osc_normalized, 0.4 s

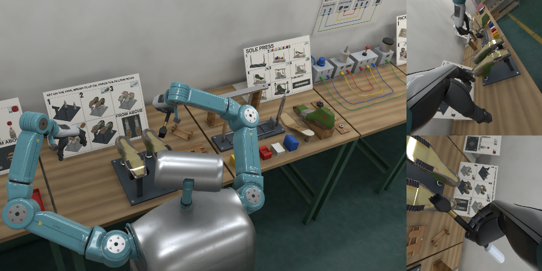R 563 -139 319, 27 -52 -81, 73 66 -18, 8, tips 17 34 124, 22 57 125, 5 58 126. L 515 260 292, 0 0 -100, -42 91 0, 85, tips 15 3 125, 21 -97 125, 4 -97 125. Base. Camera -572 400 1433, 60 -38 -70, -45 -89 9

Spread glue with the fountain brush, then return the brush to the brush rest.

[-0.106, 0.101, 0.021, -0.129, -0.137, 0.281, 1.00, 0.000, 0.000, 0.000, -0.005, -0.004, -0.007, 0.000, 0.000, 0.000, 0.000, 0.000, 0.000, 0.000, 0.000, 0.000, -0.78, 0.000, 0.000, 0.000, 0.000, 0.000, 0.000, 0.000, 0.000, 0.000, 0.000, 0.000, 0.000]
